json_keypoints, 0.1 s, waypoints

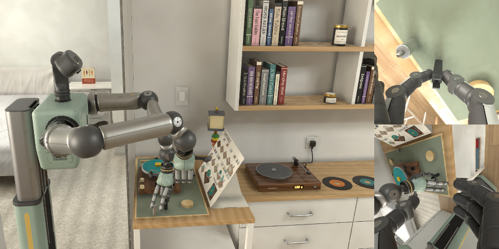R 539 -287 335, 7 61 -79, -9 -78 -61, 50, tips 0 -35 145, 23 33 147, 0 33 147, -23 33 146. L 490 -42 69, -3 -5 -100, 56 83 -6, 9, tips 0 16 145, 23 -89 140, 0 -12 147, -23 -87 140. Base. Camera 367 -1552 954, 13 94 -32, 99 -14 2
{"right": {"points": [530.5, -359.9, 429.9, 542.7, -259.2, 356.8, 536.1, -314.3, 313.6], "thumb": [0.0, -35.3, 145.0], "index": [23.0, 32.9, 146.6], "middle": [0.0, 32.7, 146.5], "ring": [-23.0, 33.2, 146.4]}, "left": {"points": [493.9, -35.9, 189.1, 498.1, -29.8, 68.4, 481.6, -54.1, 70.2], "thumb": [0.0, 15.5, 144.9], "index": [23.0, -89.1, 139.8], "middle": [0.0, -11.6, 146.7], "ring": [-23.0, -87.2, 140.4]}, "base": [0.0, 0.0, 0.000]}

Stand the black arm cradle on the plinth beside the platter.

{"right": {"points": [530.4, -359.3, 430.2, 542.5, -258.9, 356.8, 536.0, -313.4, 314.2], "thumb": [0.0, -35.0, 144.9], "index": [23.0, 32.5, 146.4], "middle": [0.0, 32.6, 146.6], "ring": [-23.0, 33.1, 146.7]}, "left": {"points": [489.8, 1.2, 235.6, 490.9, 2.8, 115.2, 477.5, -12.0, 116.6], "thumb": [0.0, 8.9, 142.8], "index": [23.0, -85.3, 142.0], "middle": [0.0, -2.3, 143.2], "ring": [-23.0, -80.3, 144.4]}, "base": [-0.1, 0.2, 0.000]}
